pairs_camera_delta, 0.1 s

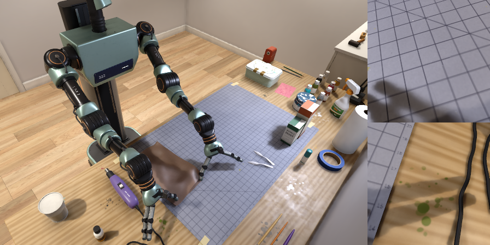R -74 365 900, 37 90 23, -47 40 -79, 126, tips 0 -101 126, 12 102 128, -12 101 129. L 173 223 1080, 36 93 11, -89 38 -25, 126, tips 0 102 125, 12 -102 129, -12 -102 129. Camera 916, 4 -72 -70

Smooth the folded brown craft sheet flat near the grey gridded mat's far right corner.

R: position x=-5 y=+5 z=-2 rotation rx=+0.0 ry=-0.1 rz=+0.0 thumb thumb_x=+0 thumb_y=-1 thumb_z=-1 index index_x=+0 index_y=-1 index_z=+0 middle middle_x=+0 middle_y=+1 middle_z=-1 | L: position x=-1 y=+4 z=+5 rotation rx=+0.9 ry=+0.7 rz=-0.9 thumb thumb_x=+0 thumb_y=-1 thumb_z=+1 index index_x=+0 index_y=+0 index_z=+0 middle middle_x=+0 middle_y=-1 middle_z=-1
